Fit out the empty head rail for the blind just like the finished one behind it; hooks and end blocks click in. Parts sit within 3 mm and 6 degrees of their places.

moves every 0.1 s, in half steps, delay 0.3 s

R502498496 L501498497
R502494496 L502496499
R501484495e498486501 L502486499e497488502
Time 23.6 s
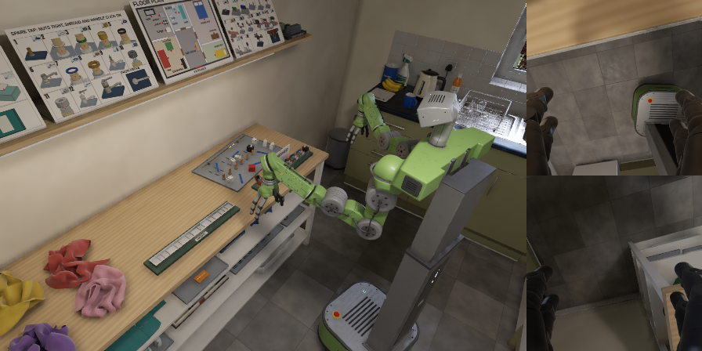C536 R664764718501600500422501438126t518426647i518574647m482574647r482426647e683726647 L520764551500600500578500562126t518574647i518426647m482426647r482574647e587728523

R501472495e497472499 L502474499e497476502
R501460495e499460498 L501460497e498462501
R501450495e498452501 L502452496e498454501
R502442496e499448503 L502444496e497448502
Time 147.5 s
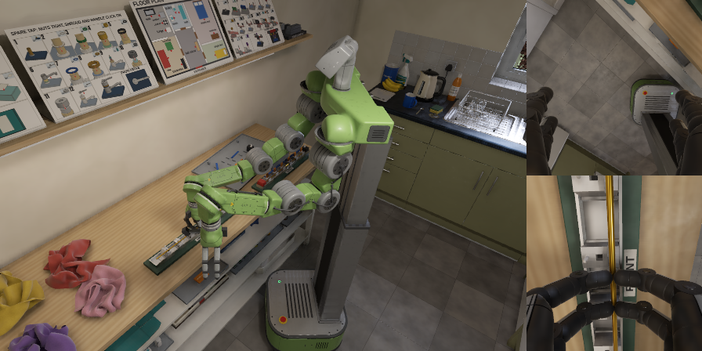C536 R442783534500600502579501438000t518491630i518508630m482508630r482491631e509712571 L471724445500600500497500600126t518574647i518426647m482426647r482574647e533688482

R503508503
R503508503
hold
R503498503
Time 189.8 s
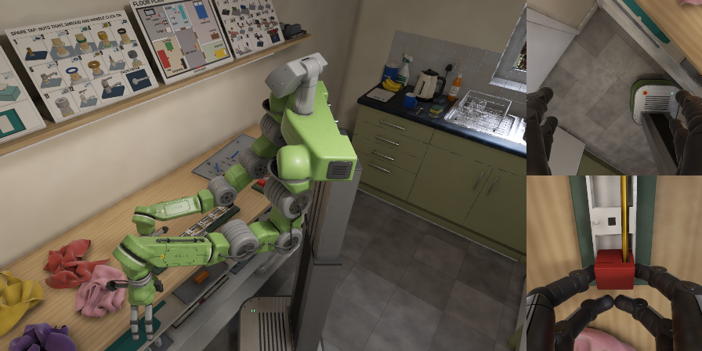C536 R402783488494600503578507437032t518477647i518526647m482507642r482492642e474719524 L431724395500600500497500600126t518574647i518426647m482426647r482574647e493689432

Rt500512496i499484496m500502501r500498501
Ri499484496
Rt500513496i499483496m500501500r500499500
R504512507i499482496m500499499r500501499
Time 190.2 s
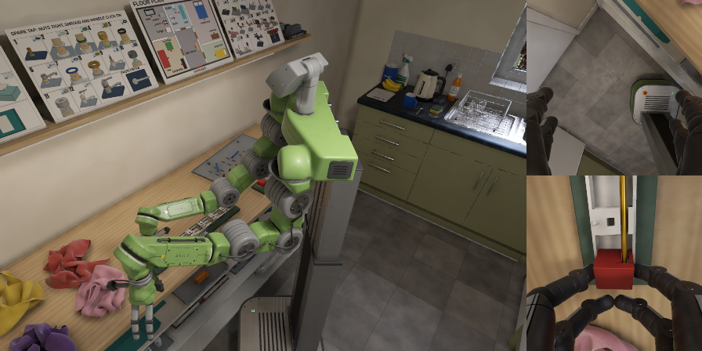C536 R402783488491600504577509437032t519477647i518525646m482507642r482492642e475720524 L431724395500600500497500600126t518574647i518426647m482426647r482574647e493689432

R504514507
R504516507t500514495i499481495m500498499r500502499
R504518507t500515495i499480495m500497499r500503499
R504520507t500516494i499480495
R504522507i499479495m500497499r500503499
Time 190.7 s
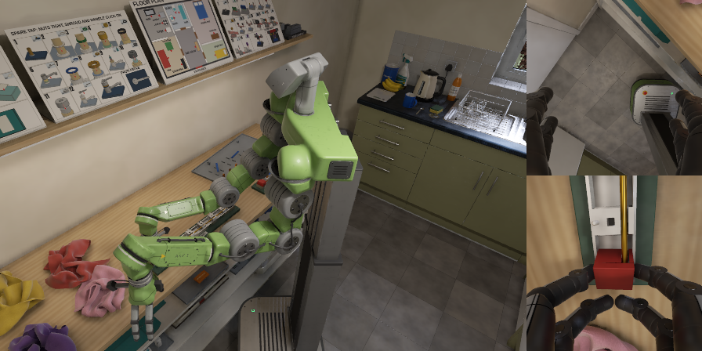C536 R402784488491600504577509437033t518477647i518525646m482508642r482491642e475720524 L431724395500600500497500600126t518574647i518426647m482426647r482574647e493689432

R504524507
Ri500478494m500497499r500503499
R499500501500500500500t500518494i500476493m500495498r500505498
hold
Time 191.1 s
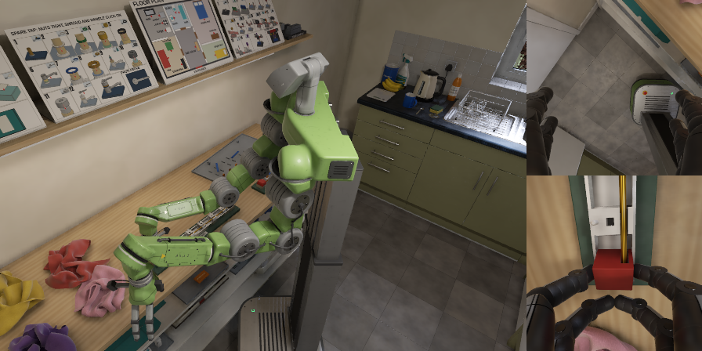C536 R402784488492600504577509437032t518476647i518525645m482506642r482493642e474719524 L431724395500600500497500600126t518574647i518426647m482426647r482574647e493689432

hold
hold
hold
hold
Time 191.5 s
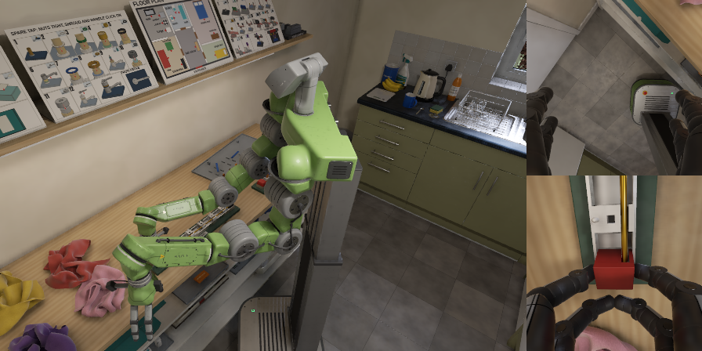C536 R402784488493600504577508437032t518477647i518525646m482506641r482493642e473719523 L431724395500600500497500600126t518574647i518426647m482426647r482574647e493689432

Rt500516495i500477493m500497499r500503499
R503500506481498512500i500478493m500498499
R504496510459496527500t500515495i500478494r500502499
R508492512462498524500i500479494m500499499r500501499
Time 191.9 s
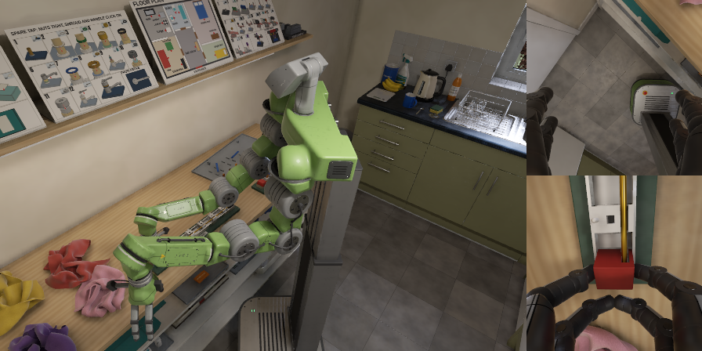C536 R402784488492600504577508437032t518477647i518525646m482506641r482493642e474719523 L431724395500600500497500600126t518574647i518426647m482426647r482574647e493688432

R505490509481500512500t500514495
R501496501i500480494m500499500
R500504497t500514496
R501508499i500479494
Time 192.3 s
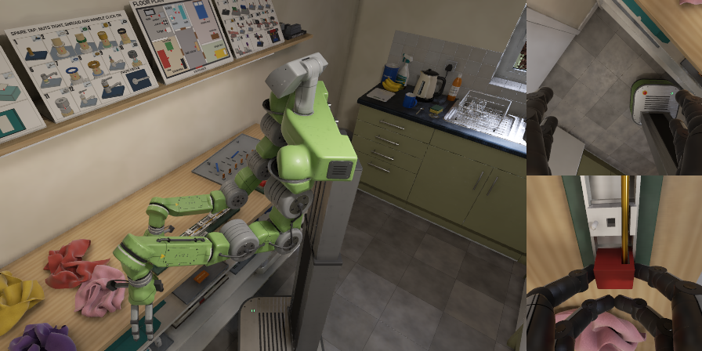C536 R403782488479596483577505437032t518477647i518525646m482506642r482493642e484729532 L431724395500600500497500600126t518574647i518426647m482426647r482574647e493688432

R503508503
R504510504
R504514504
R504516504
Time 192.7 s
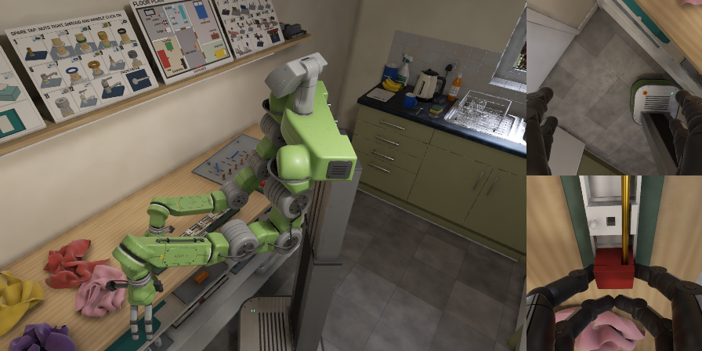C536 R402783488479596482577505437032t518477647i518525646m482507642r482493642e485730533 L431724395500600500497500600126t518574647i518426647m482426647r482574647e493688432

R500500503i500481495m500500499r500500501
R501498504
hold
hold
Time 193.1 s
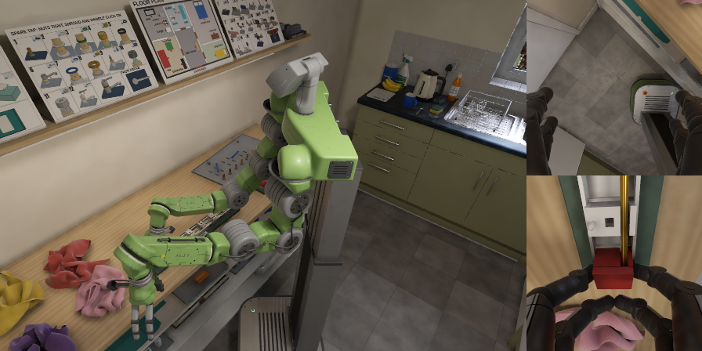C536 R402783488479596482577505437032t518477647i518524646m482507642r482493642e485730533 L431724395500600500497500600126t518574647i518426647m482426647r482574647e493689432

hold
hold
R503498503t500513496i500481494m500500501r500500499
R503494503t500512496m500501501
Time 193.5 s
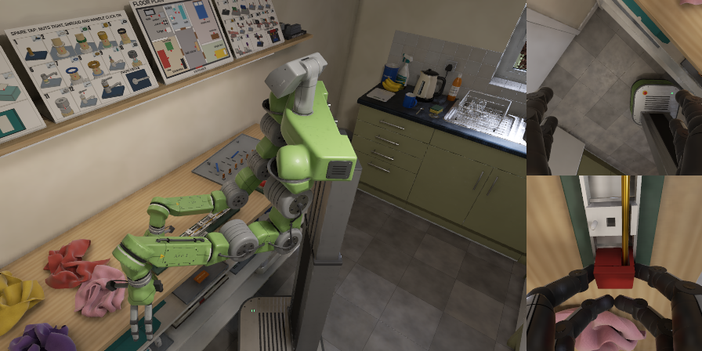C536 R402783488479596482577505437032t518477647i518525647m482507641r482492643e485730533 L431724395500600500497500600126t518574647i518426647m482426647r482574647e493688432

Ri500482495r500499500
hold
hold
R503496503491498505500
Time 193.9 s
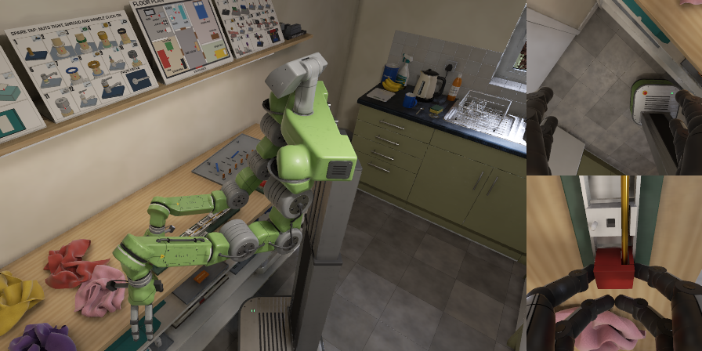C536 R402782488479596482577505437032t518477647i518525647m482508642r482492642e485730533 L431724395500600500497500600126t518574647i518426647m482426647r482574647e493689432

R504496504480496513500
R504494507478496512500
R503490506487498507500
R501494501
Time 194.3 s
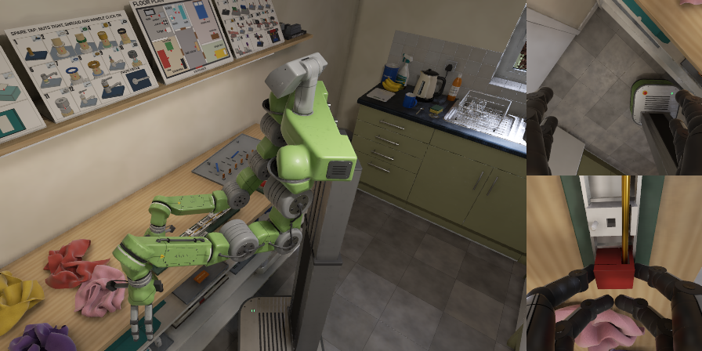C536 R402782488476595478578504437033t518477647i518525647m482508642r482491643e486731534 L431724395500600500497500600126t518574647i518426647m482426647r482574647e493688432

R501502499
R500508500
R503508503
R503508503
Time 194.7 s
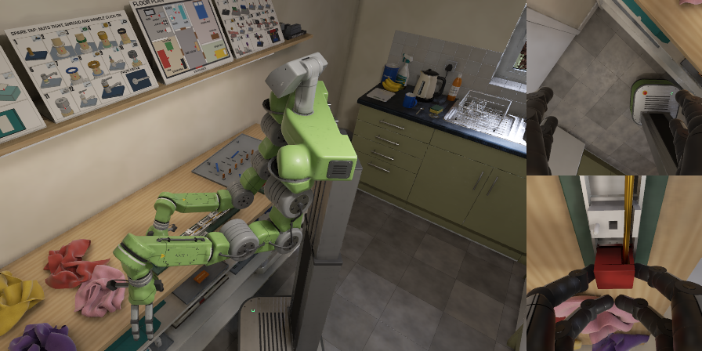C536 R403781488472591470578503438033t518477647i518525647m482508642r482491643e490734537 L431724395500600500497500600126t518574647i518426647m482426647r482574647e493688432

R501510504
R501510504
hold
hold
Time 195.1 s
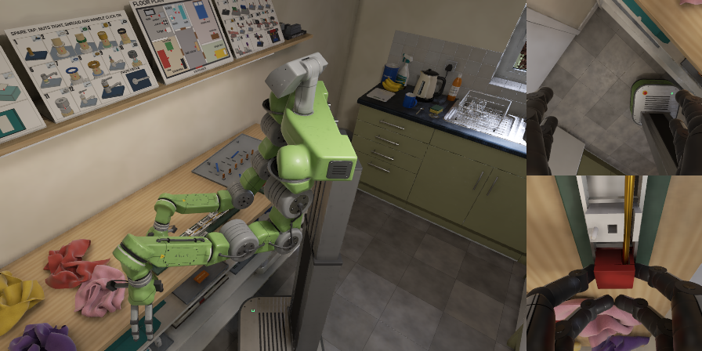C536 R403782488473591470578503438033t518477647i518525647m482508642r482491643e490734538 L431724395500600500497500600126t518574647i518426647m482426647r482574647e493689432

Ri500481494
hold
R501508504500500503500i500480494m500499500r500501500
R504506504498500504500t500513496r500501499
R504506504498500504500i500479493m500498499r500502499
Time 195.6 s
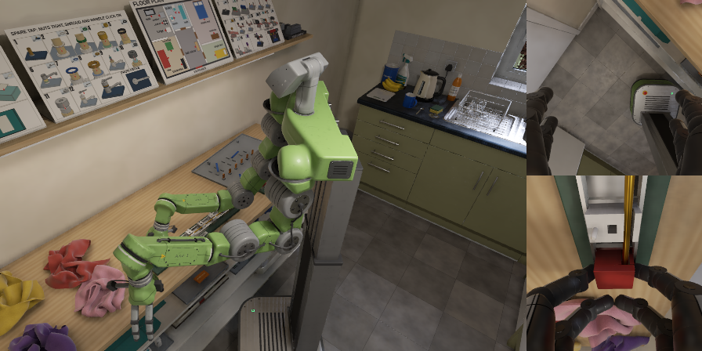C536 R403783488473591469578502438033t518477647i518525646m482508642r482491643e490734538 L431724395500600500497500600126t518574647i518426647m482426647r482574647e493689432

R504510504
R504512504500500503500
hold
R503512506
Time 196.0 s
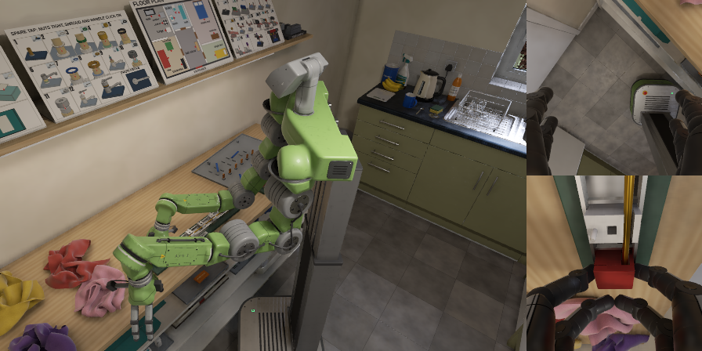C536 R403782488471590468578503438032t518477647i518525646m482507642r482492642e491734538 L431724395500600500497500600126t518574647i518426647m482426647r482574647e493689432

Rt500514496i499479494
hold
hold
R504516504
R504518504
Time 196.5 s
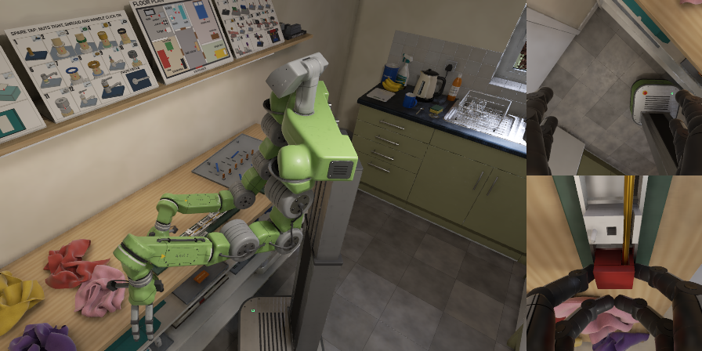C536 R403783488470590468578504438032t518477647i518525646m482507642r482492642e492735538 L431724395500600500497500600126t518574647i518426647m482426647r482574647e493689432

R503520506
R503522506
R503524506
Rt500515495i500480496
R503524506
hold
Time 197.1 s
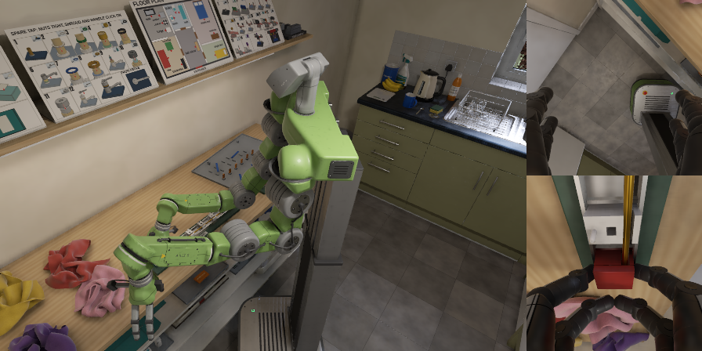C536 R403783488470590468578503438032t518477647i518525645m482507642r482492642e491735538 L431724395500600500497500600126t518574647i518426647m482426647r482574647e493689432

hold
R503524506501500501500t500515495i500479495m500498499r500502499
R504524507
R505528509501500504500
R505532509r500503499
R505534509t500516495i500478495m500497499
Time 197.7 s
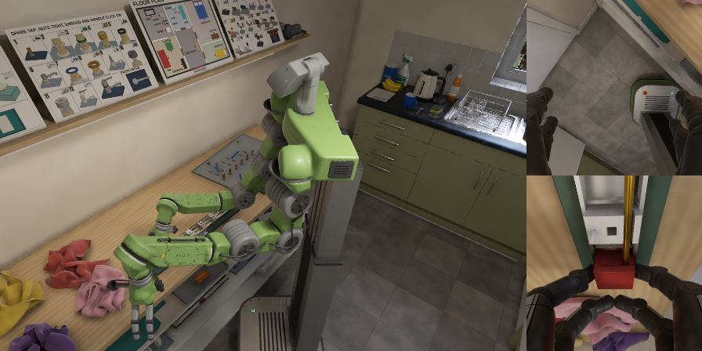C536 R403783488470590468578503438032t518477647i518525645m482507642r482492642e491735538 L431724395500600500497500600126t518574647i518426647m482426647r482574647e492689432

Ri500478495
Rr500503499
hold
hold
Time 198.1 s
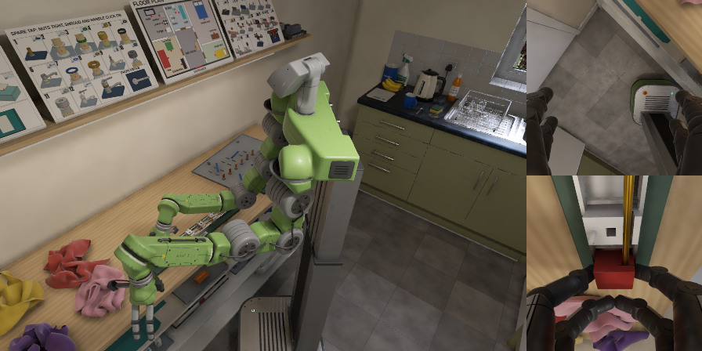C536 R403783488469589467578504437032t518477647i518525645m482506642r482493642e492735539 L432724395500600500497500600126t518574647i518426647m482426647r482574647e493689432

hold
R505536509
R504538507
R504540507t500515495i500479495m500498499r500502499
R504542507
R504544507
Rt500516495i500478496m500497499r500503499
R505544509t500517494i500476495m500495498r500504498
Rt500518494r500505498
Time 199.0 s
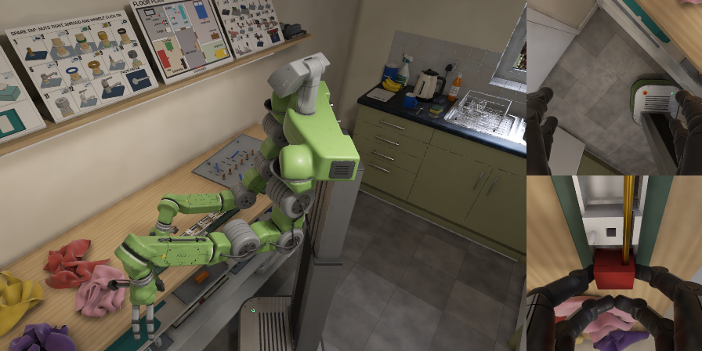C536 R403783488469589467578504437032t518477647i518525644m482506642r482493642e492735539 L432723395499600500497500600126t518574647i518426647m482426647r482574647e492689432

hold
Ri500475494
R504540507
R504532507
R504524507
R503516506
R503508506
R503504506
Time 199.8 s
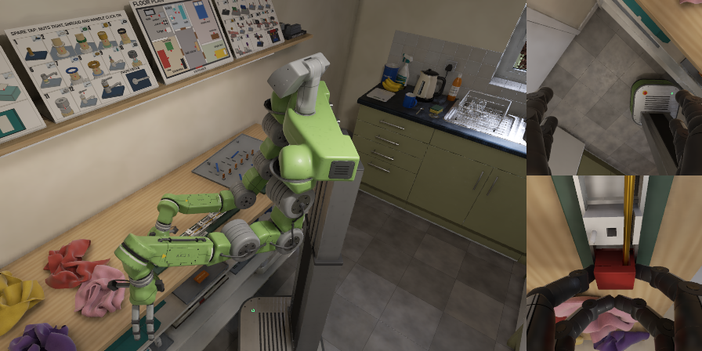C536 R403783488469589467578504437032t518478647i518526644m482506642r482493642e492735539 L432724395500600500497500600126t518574647i518426647m482426647r482574647e493689432

R503500506t500516495i500476494m500497499r500503499
R503500503t500514495i500476494m500498499r500502499
R503500503t500511497i500481496m500502501r500498501
Rm500503501r500497501
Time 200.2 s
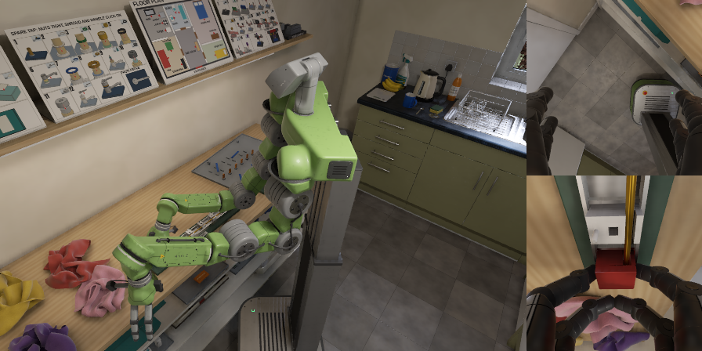C536 R402782489470590468578504437032t518478647i518527646m482506642r482493642e492735539 L431724395500600500497500600126t518574647i518426647m482426647r482574647e493689432

Rt500510497i500482496
Ri500483496m500503501r500497501
Rt500510497i500484496
Rt500505498i500492498m500501500r500499500
